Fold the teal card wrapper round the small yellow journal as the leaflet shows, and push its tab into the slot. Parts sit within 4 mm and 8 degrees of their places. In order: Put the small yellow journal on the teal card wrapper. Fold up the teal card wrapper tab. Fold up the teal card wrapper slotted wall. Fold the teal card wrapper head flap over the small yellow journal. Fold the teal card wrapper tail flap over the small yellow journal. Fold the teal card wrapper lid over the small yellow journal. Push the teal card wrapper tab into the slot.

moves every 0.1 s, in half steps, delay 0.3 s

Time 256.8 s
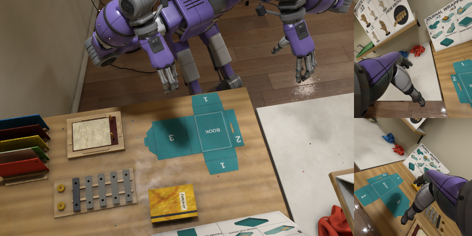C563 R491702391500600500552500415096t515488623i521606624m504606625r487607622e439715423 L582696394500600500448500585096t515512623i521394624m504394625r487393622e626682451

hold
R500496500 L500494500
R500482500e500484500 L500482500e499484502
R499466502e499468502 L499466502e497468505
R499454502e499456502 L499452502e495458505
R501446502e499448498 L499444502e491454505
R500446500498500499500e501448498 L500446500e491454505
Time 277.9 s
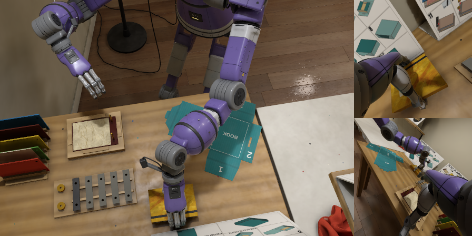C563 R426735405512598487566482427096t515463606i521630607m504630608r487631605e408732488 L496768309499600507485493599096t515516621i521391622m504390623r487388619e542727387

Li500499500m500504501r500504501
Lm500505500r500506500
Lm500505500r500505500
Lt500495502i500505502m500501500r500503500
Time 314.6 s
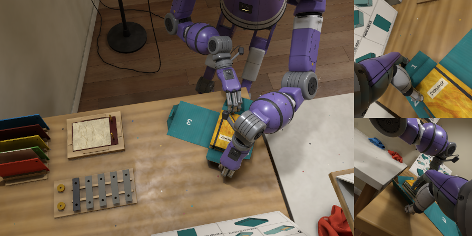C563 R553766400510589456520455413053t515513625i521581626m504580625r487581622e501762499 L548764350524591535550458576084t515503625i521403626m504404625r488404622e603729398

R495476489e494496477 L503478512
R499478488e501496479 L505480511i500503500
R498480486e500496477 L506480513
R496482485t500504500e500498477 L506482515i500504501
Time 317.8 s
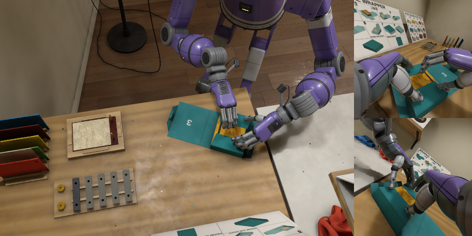C563 R546757381510589456520455413052t515514624i521581626m504581625r487581622e498758479 L557759372434571524547513587084t515503625i521404626m505404626r488402621e645750438

Rt499496500 Lr498503500
hold
Lt498501499m499500499r498504500
R498500501500498500500t499500500i500497500m500497500r500497500 Lt497501499
R491488505500494500500t500507500i500492500m500491500r500492500 Lr498505501
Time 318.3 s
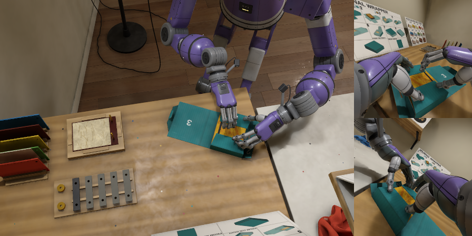C563 R546757381510589456519455413052t515514625i521581626m504581625r487581622e498758479 L558759372433570524546515587083t517502625i521404626m505404626r488401621e645751439

R480472510500490500500t500511500i500488500m500488500r500488500
R462468514502482501500t500512500i500487500m500488500r500488500 Lt496500500r498506501
R444474515505472503500t500511500i500488500m500489500r500489500 Lr498506501
R433482514507466502500t500504500i500494500m500494500r500495500
R427486513507464502500t500505500i500496500m500496500r500496500 Lt496500500r498506502
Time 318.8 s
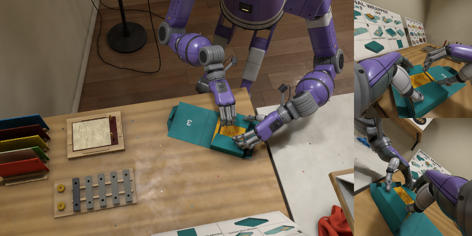C563 R543753382512589457524455414035t515521625i521572626m504571626r487572622e490755478 L558759372432570523546515587084t516503624i521404626m504404625r488401621e645751439

R426488509506464500500t500503499i500497499m500499499
R425490506506466500500t501508498i500495499m500497499 Lt495500500r498506502
R422496504504466501500t500502500i500499500m500499500 Lr498507501
R420504503502464499500i500501500
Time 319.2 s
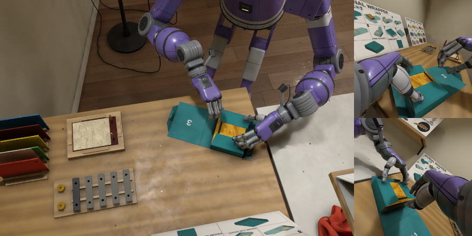C563 R528750386520592466548460422018t515530625i521562626m504563625r487563622e470742480 L558759372432570523546516588084t516503624i521404626m504404625r488402622e645751439

R421512500501464498500
R423520498499466498500
R420524495499466498500 Lt494499500
R420528495499464496500 Lr498507500
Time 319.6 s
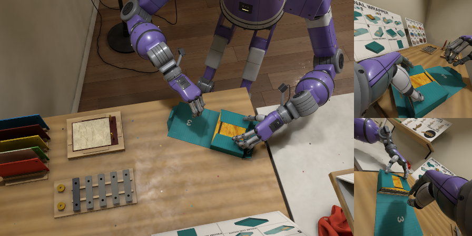C563 R513750387527592472565462434015t515532624i521561625m504562625r487563622e459731481 L558759372432570523546516588084t516503624i521404626m504404625r487403622e645751439

R424530493497466497500
R430532492497468497500
R459532492498478499500
R485532492 Lt496500500r499503501
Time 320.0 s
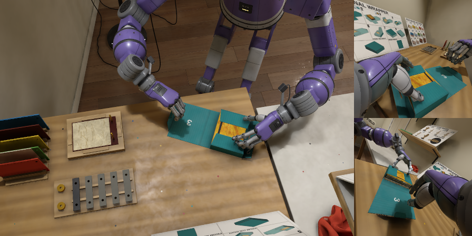C563 R495756386536591480579459455015t515532625i521561625m504562625r487563622e460730476 L557759372432570523546516588084t515503625i521404626m504404625r487404622e645751439

R501522496501498502500 Lt499495500i499502500m500501500r500500501
R503512497 Lt499493501i499503501m500502501r500499500
Lt499493501i500504501
Lm500501500
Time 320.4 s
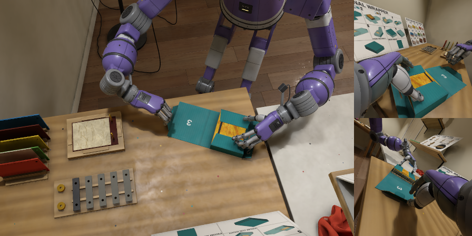C563 R490761385540590483583457464015t515532625i521561625m504562625r487563622e463729469 L557759372432570523546515588084t516503625i521404626m504404625r487404622e645751439

Lt498497500i500501500
hold
hold
Lt498500500i500499499m500499500
